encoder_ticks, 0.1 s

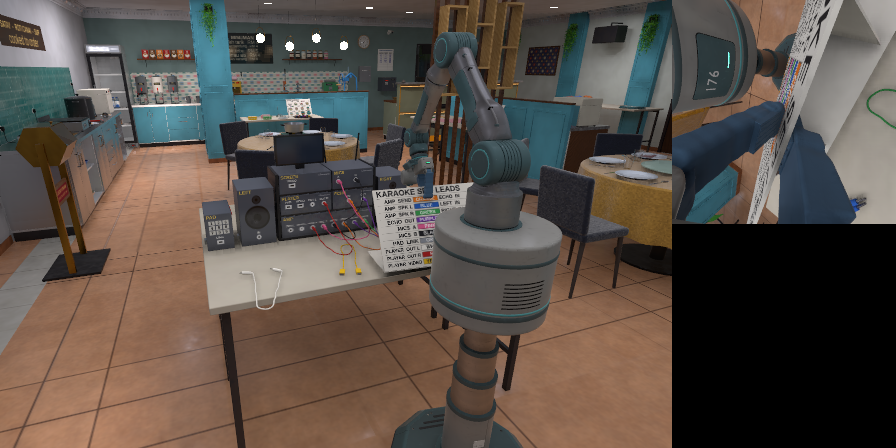R joints -6 37 113 1 61 91, 403 41 1045, -52 -3 -86, 85 6 -52, 2. Torso joints 337. Base. Camera -981 653 1511, 92 -17 -36, -19 -98 -1
1984,2471,3328,2061,2746,3085,2,337,0,0,2048

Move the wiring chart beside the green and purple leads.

1983,2494,3323,2062,2728,3085,0,337,0,0,2048
